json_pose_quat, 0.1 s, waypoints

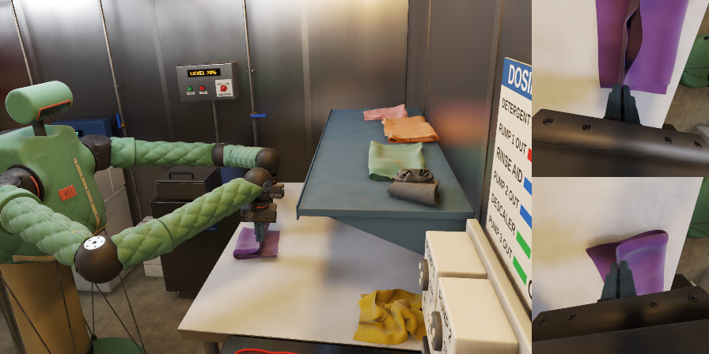R 863 -12 971, -9 10 -99, -98 -21 7, 2. L 844 154 970, -3 -16 -99, -100 -1 3, 2. Base. Camera 1286 -1214 1646, -29 89 -34, 96 28 -8
{"right": {"position": [0.863, -0.012, 0.971], "rotation": [0.012, -0.774, 0.629, 0.068], "gripper": 0.002}, "left": {"position": [0.844, 0.154, 0.970], "rotation": [0.066, 0.708, -0.702, 0.044], "gripper": 0.002}, "base": [0.000, 0.000, 0.000]}

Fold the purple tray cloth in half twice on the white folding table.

{"right": {"position": [0.876, -0.012, 0.954], "rotation": [-0.012, -0.772, 0.629, 0.087], "gripper": 0.003}, "left": {"position": [0.858, 0.154, 0.951], "rotation": [0.085, 0.708, -0.700, 0.029], "gripper": 0.003}, "base": [-0.001, 0.000, 0.000]}
